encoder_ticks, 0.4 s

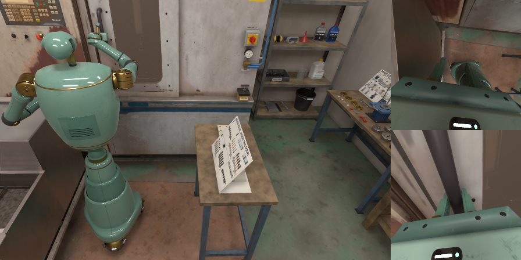R joints 79 12 -53 93 28 -107 89, 638 -108 1471, 98 -20 -8, -20 -98 0, 27. L joints 11 42 -38 138 69 -118 78, 321 185 1037, 32 -10 -94, -31 -95 -1, 46. Torso joints 500. Base. Camera -1281 -349 1991, 77 -20 -61, -22 -97 3
2945,2187,1446,3112,2368,833,3061,27,2178,2526,1620,3615,2831,705,2931,46,500,0,0,2048

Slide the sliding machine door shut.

2952,2155,1435,3090,2362,839,3064,17,2171,2536,1628,3615,2828,722,2919,46,500,0,0,2048
